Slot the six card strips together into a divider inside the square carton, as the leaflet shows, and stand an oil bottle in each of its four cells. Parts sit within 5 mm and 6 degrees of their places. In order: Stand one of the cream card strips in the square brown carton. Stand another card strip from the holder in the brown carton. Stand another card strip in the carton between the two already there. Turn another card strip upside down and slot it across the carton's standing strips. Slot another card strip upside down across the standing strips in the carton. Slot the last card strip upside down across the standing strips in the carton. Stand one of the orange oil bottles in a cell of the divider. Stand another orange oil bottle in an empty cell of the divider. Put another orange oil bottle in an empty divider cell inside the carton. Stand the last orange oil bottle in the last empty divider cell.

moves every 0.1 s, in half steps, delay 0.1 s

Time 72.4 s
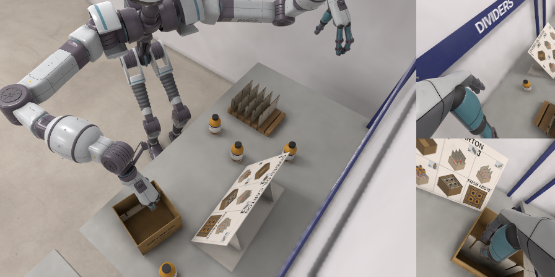C555 R445771365491598516562518424000t522547653i534567655m510566654e331709429 L624693503501600499454501589119t521513652i530370654m506370654e598724599

R500520498e500500500
R500518500
R500514500
R500514500
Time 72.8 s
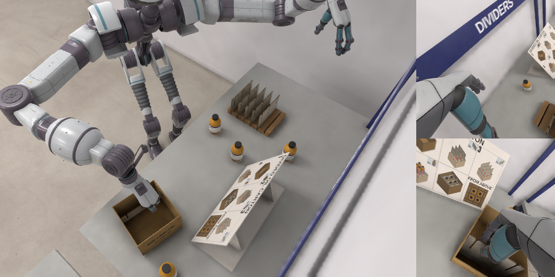C555 R445775365492598517562518424000t522547653i534567655m510566654e331709428 L624693503501600499454501589119t521513652i530370654m506370654e598724599

hold
R500502500
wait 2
Rt501506498i499497499m500497499
Rt501500500i500499500m500499500
Rt500499500i500501500m500501500
hold
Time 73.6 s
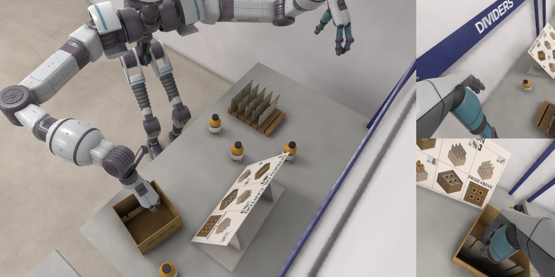C555 R445776365492598517562518424002t522545653i534568655m510567654e331710428 L624693503501600499454501589119t521513652i530370654m506370654e598724599

Rt500499500i500501500m500502500
Ri500502500
Rt500496500i500505500m500505500
Rm500504500
Ri500504500m500505500
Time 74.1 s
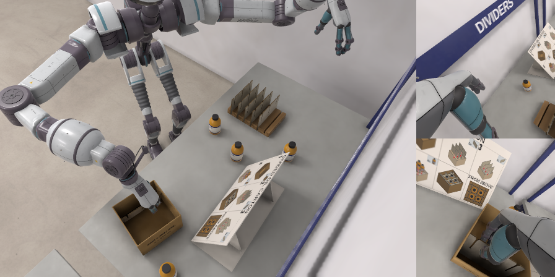C555 R445776365491598517562518424007t522543653i534571655m510570654e331710428 L624693503501600499454501589119t521513652i530370654m506370654e598724599

Rt500499500
Rm499502500
hold
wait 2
R500498500507500505500
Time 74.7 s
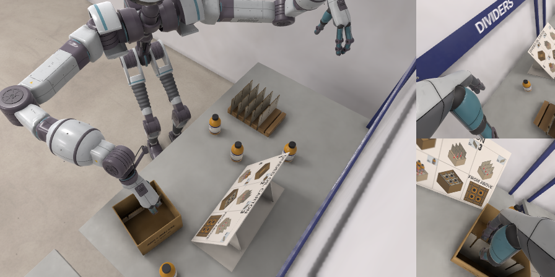C555 R445776365492598517562518424013t522541653i534574655m509574654e331710428 L624693503501600499454501589119t521513652i530370654m506370654e598724599

R498498502512500511500
R500498502516500516500
R500498502519500522500
R500496502521500523500
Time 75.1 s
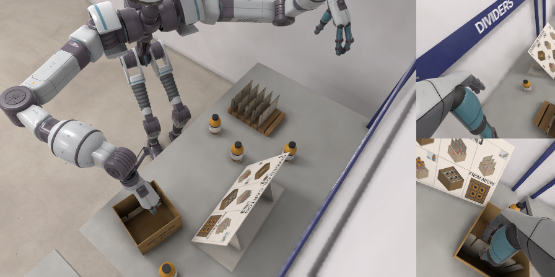C555 R444776365485596524561528425013t522541653i534574655m509574654e336709426 L624692503501600499454501589119t521513652i530370654m506370654e598724599

R500496502521500523500
R500496502519500520500
R498496502514500514500e535486489
R495496507
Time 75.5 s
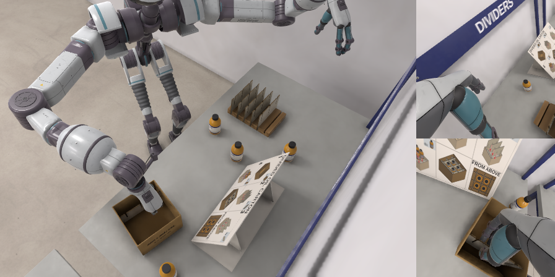C555 R444775367471588538555548431013t522541653i534574655m509574654e347707422 L624693503501600499454501589119t521513652i530370654m506370654e598724599

R491496511503500504500
R491498509500500502500
R495498505
R499498504
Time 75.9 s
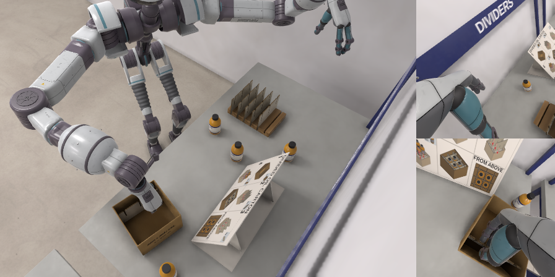C555 R442774368468585541553552433013t522541653i534574655m509574654e348706422 L624692503501600499454501589119t521513652i530370654m506370654e598724599

R499500504
R498500502
R498500502
hold
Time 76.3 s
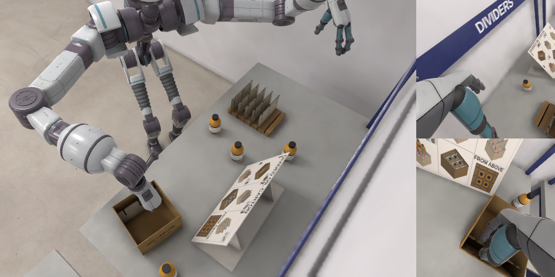C555 R442774369468586541553552433013t522541653i534574655m509574654e347706422 L624693503500600499454501589119t521513652i530370654m506370654e598724599

hold
R500500500
hold
hold
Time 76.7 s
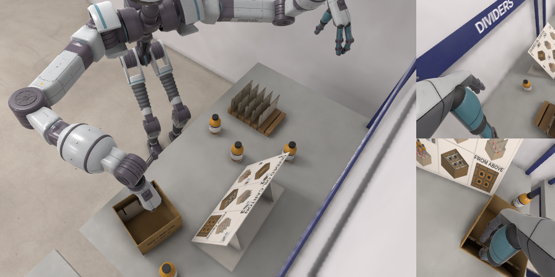C555 R442774369468585541553552433013t522541653i534574655m509574654e347706422 L624693503501600499454501589119t521513652i530370654m506370654e598724599

hold
hold
hold
hold
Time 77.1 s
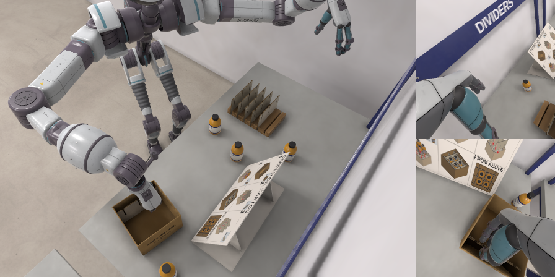C555 R442773369468585541553552433013t522541653i534574655m509574654e347706422 L624693503501600499454501589119t521513652i530370654m506370654e598724599

hold
hold
R500498500
R500496500
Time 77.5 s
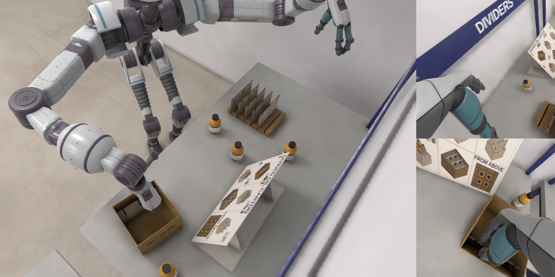C555 R442774369468585541553552433013t522541653i534574655m509574654e347706422 L624693503501600499454501589119t521513652i530370654m506370654e598724599

R500496500
R500496500
R500496500
R502496500
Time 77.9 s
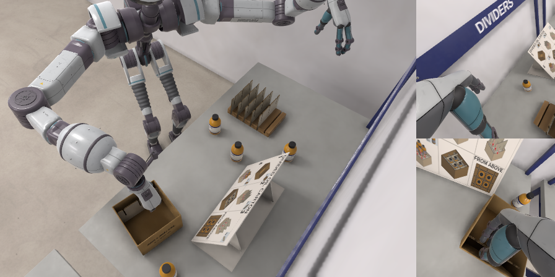C555 R442773369468585541553552433013t522541653i534574655m509574654e347705422 L624693503501600499454501589119t521513652i530370654m506370654e598724599

hold
hold
hold
hold
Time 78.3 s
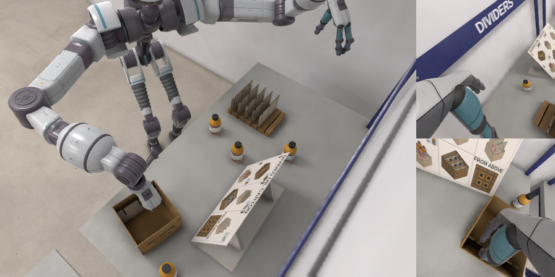C555 R442772369468586541553552433013t522541653i534574655m509574654e347705422 L624693503501600499454501589119t521513652i530370654m506370654e598724599

hold
hold
hold
hold
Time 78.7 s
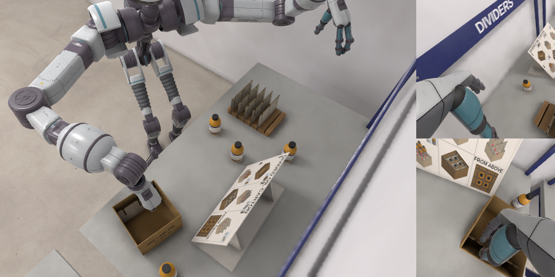C555 R442772369468585541553552433013t522541653i534574655m509574654e347705422 L624693503501600499454501589119t521513652i530370654m506370654e598724599

hold
hold
hold
hold
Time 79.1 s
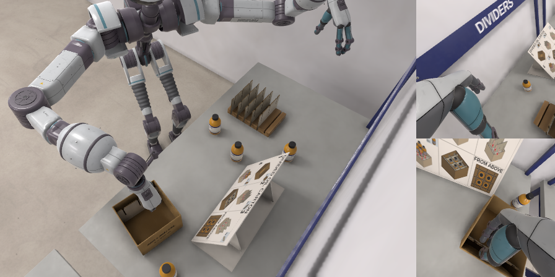C555 R442772369468585541553552433013t522541653i534574655m509574654e347705422 L624693503501600499454501589119t521513652i530370654m506370654e598724599

hold
hold
hold
hold
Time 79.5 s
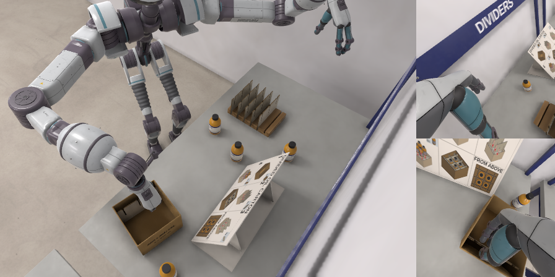C555 R442772369468585541553552433013t522541653i534574655m509574654e347705422 L624693503501600499454501589119t521513652i530370654m506370654e598724599

hold
hold
hold
hold
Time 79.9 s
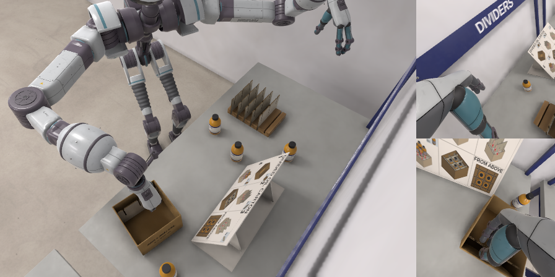C555 R442772369468585541553552433013t522541653i534574655m509574654e347705422 L624693503501600499454501589119t521513652i530370654m506370654e598724599

hold
hold
hold
hold
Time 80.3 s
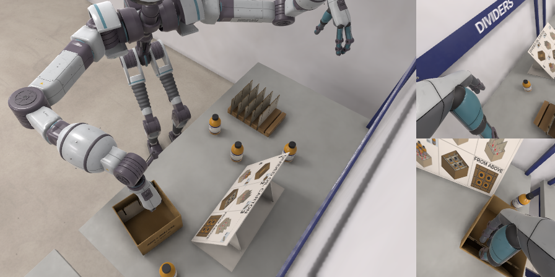C555 R442772369468585541553552433013t522541653i534574655m509574654e347705422 L624693503501600499454501589119t521513652i530370654m506370654e598724599

hold
hold
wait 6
R500500498
R501500496
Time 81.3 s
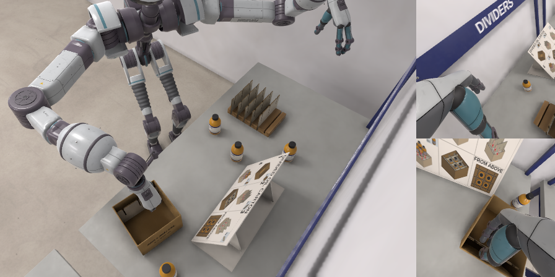C555 R442772369468585541553552433013t522541653i534574655m509574654e347705422 L624693503501600499454501589119t521513652i530370654m506370654e598724599

hold
R502500498
hold
R500502502
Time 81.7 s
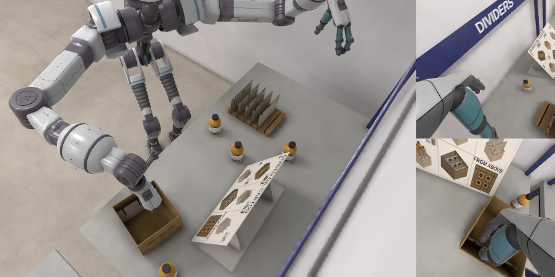C555 R442772369468585541553552433013t522541653i534574655m509574654e347705422 L624693503501600499454501589119t521513652i530370654m506370654e598724599

R498504502
R496502503
hold
R498500502
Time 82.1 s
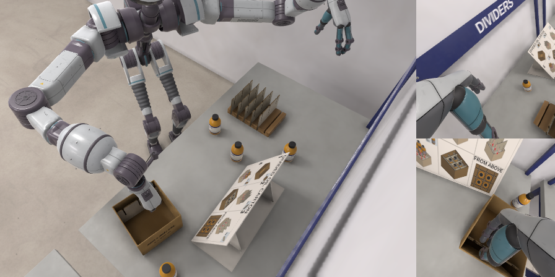C555 R442773369468585541553552433013t522541653i534574655m509574654e347705422 L624693503501600499454501589119t521513652i530370654m506370654e598724599

hold
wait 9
R500498500
R500496500
hold
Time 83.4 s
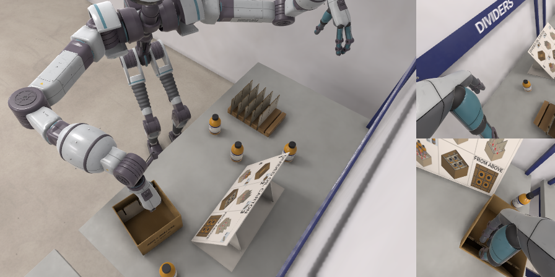C555 R442773369468585541553552433013t522541653i534574655m509574654e347705422 L624693503501600499454501589119t521513652i530370654m506370654e598724599

R502498500
hold
hold
hold
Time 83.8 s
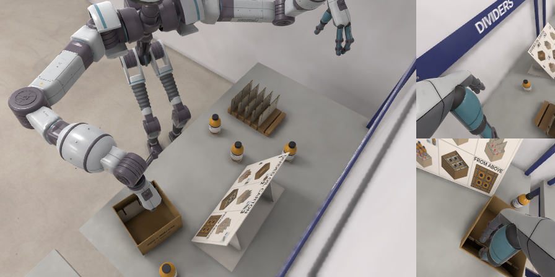C555 R442772369468585541553552433013t522541653i534574655m509574654e347705422 L624693503501600499454501589119t521513652i530370654m506370654e598724599

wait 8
R500498498
R500496498
R503492495
R505490493
R509486491
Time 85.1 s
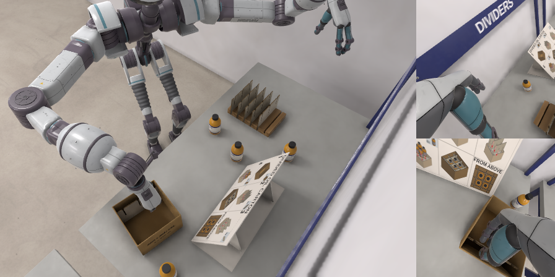C555 R442771369468586541553552433013t522541653i534574655m509574654e347705422 L624693503501600499454501589119t521513652i530370654m506370654e598724599

R511482488
R510478486
R508478487
R505486491
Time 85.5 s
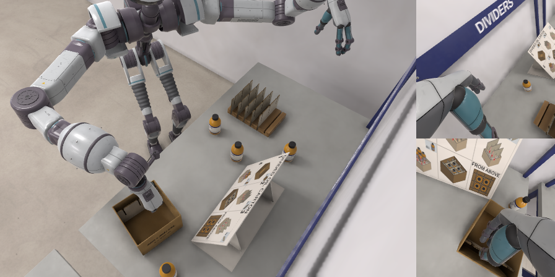C555 R444768367468585541553552433013t522541653i534574655m509574654e350704421 L624693503501600499454501589119t521513652i530370654m506370654e598724599

hold
hold
R500480500e502486500
R505462505e500476502
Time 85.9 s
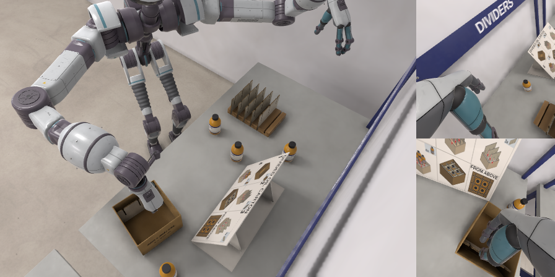C555 R445765365468585541553552433013t522541653i534574655m509574654e351702421 L624693503501600499454501589119t521513652i530370654m506370654e598724599

R530464528497498496500
R558484555495498495500
R572496571493496495500
R577498574493496493500e516496496
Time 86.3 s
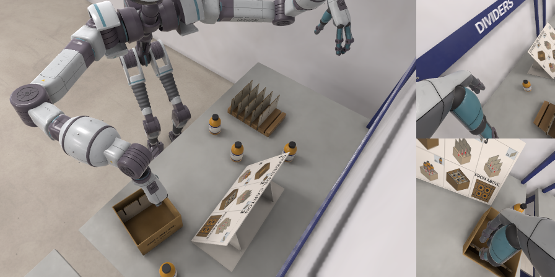C555 R451760371469587539554549432013t522541653i534574655m509574654e352700421 L624692503501600499454501589119t521513652i530370654m506370654e598724599

R577500574493496493500e522490495
R577498576493498493500e527492494
R579496576495498491500e533496493 Le500500500
R579498576495496491500e537494493
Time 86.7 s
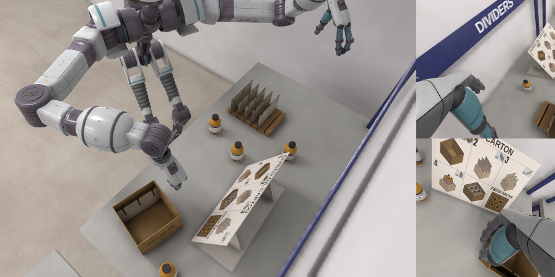C555 R468760387472590533558543431013t522541653i534574655m509574654e357699419 L624693503500600499454501589119t521513652i530370654m506370654e598724599

R577504574495496493500 Le501506494
R581494572493496491500e545496492
R575506576493496493500e549500491
R579494576493496493500e556488494 Le500498500
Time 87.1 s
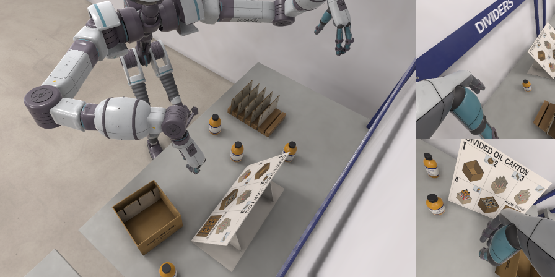C555 R485760402477593528562536431013t522541653i534574655m509574654e366699417 L624693503500600500454500589119t521514652i530370654m506370654e598725598

R577498576495496493500e560496494
R579496574495498491500e564492497 Le499492506
R575506576493498493500e566500497
R579496574493496491500e571490500
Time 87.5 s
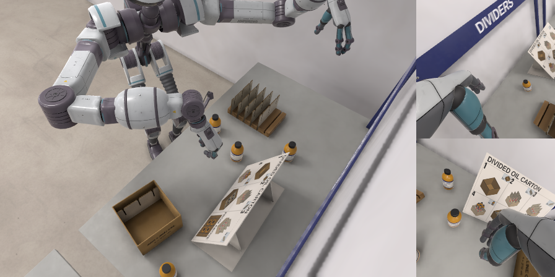C555 R502760418481596522566529431013t522541653i534574655m509574654e379697416 L624693503500600500454501589119t521514652i530370654m506370654e598725598

R577502576495496493500
R577498574493496493500
R577498574493496491500e582496509
R577500574493496491500e580494511
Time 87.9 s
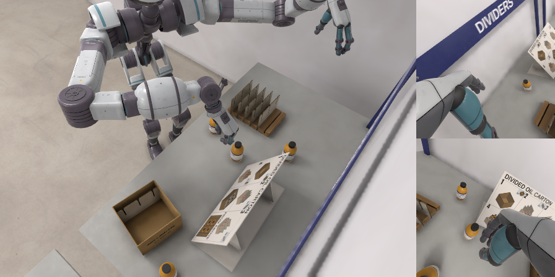C555 R519759434485597517569522431013t522541653i534574655m509574654e396696416 L624693503501600499454501589119t521514652i530370654m506370654e598725598

R577500576493496493500e583492515
R577500576493496493500e590496520
R579498574493496491500e586498523
R577500574493496491500e586500526
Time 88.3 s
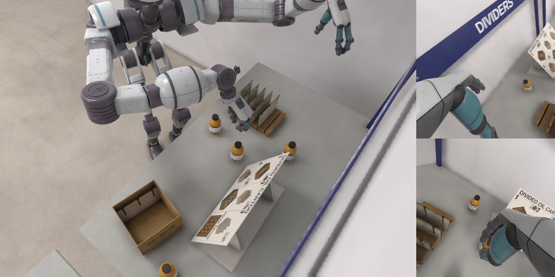C555 R536759449490599511572515432013t522541653i534574655m509574654e414694420 L624692503501600499454501589119t521514652i530370654m506370654e598724598

R577498576493496491500e589496532
R577500576493498491500e586496535
R577500576493498493500e586500539
R577498576493496493500e585498543
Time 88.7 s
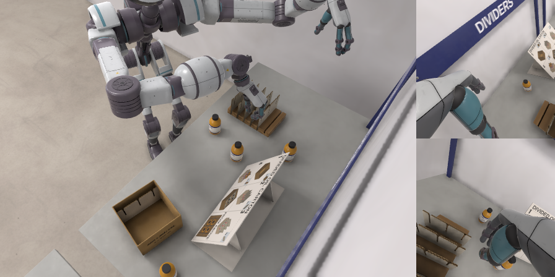C555 R553759465495600505574507433013t522541653i534574655m509574654e434694426 L624693503501600500454501589119t521514652i530370654m506370654e598724598

R577500574493496491500e583510545
R577498572493496491500e579538544
R572500571495496493500e575540546
R566504566495496493500
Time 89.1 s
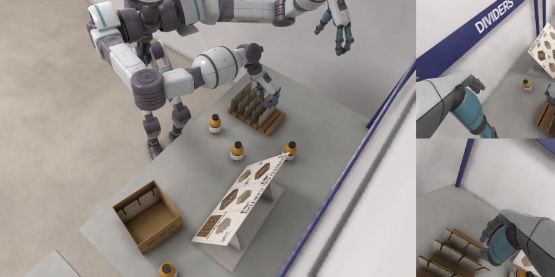C555 R570759481500600500576500435013t522541653i534574655m509574654e452697436 L624693503501600499454501589119t521514652i530370654m506370654e598725598

R547514546495498493500
R524526525e525532517
R509520507e509530505
Re502518500
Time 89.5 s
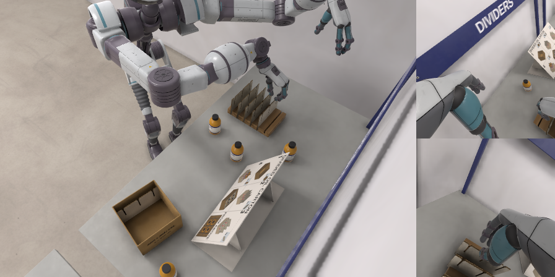C555 R581762491503600497577495437013t522541653i534574655m509574654e463702444 L624693504501600499454501589119t521514652i530370654m506370654e598724599

hold
hold
hold
hold
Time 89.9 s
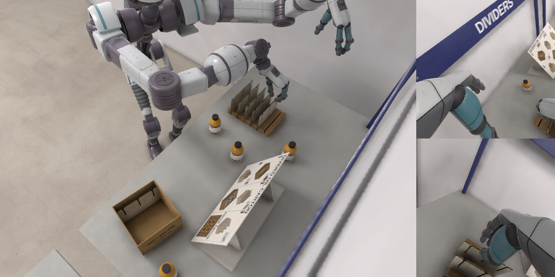C555 R581763491504600497577495437013t522541653i534574655m509574654e463704443 L624692503501600499454501589119t521514652i530370654m506370654e598725598

hold
hold
hold
R502516498
R502532498e500538498
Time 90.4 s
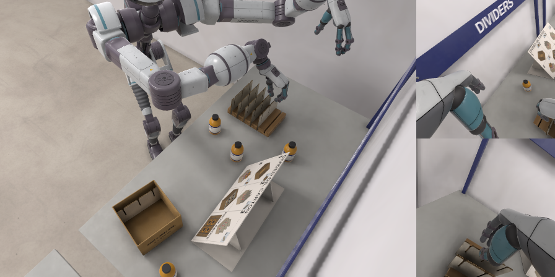C555 R581763491504600497577495437013t522541653i534574655m509574654e463704443 L624693503501600499454501589119t521514652i530370654m506370654e598725598

R502538498e498560498
R502534498e498552500
R500530498e498528500
R498528502e500514500
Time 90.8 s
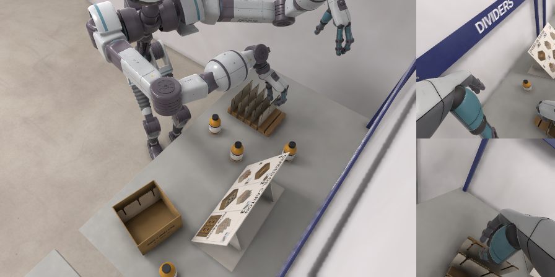C555 R582770490504600497577495437013t522541653i534574655m509574654e463714443 L624692503501600499454501589119t521514652i530370654m506370654e598724598

R500516502e500508500
hold
hold
hold
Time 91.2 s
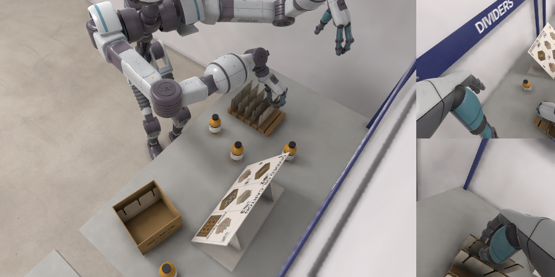C555 R582773490504600497577495437013t522541653i534574655m509574654e463716444 L624693503500600499454501589119t521514652i530370654m506370654e598724598

Rt500501500i500498500m500499500
Rt500505500i500495500m500495500
Ri500495500
Ri500494500m500495500
Rt499504500i500494500m500495500
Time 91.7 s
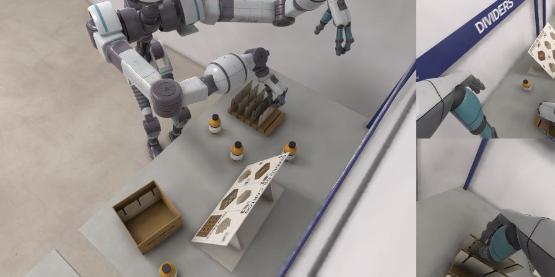C555 R582773490504600497577495437004t522545653i534570655m509570654e463716443 L624693503501600499454501589119t521514652i530370654m506370654e598724598

Rt499504500m500495500
Rt500502499i499498499m500500499
Rt501507497i499497498m500499498
Rt501513495i498494497m500496497
